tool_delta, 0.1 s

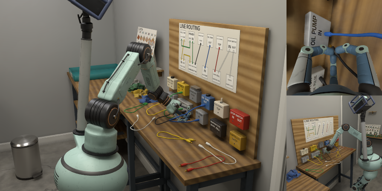R 251 670 1683, 77 63 -14, -62 78 11, 8, tips 0 -10 130, 12 5 132, -12 4 131. Base. Camera 714, -1 29 96, 100 2 0

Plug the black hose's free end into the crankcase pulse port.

R497493490501493495492t500501500i486497489m514499490 B500500500
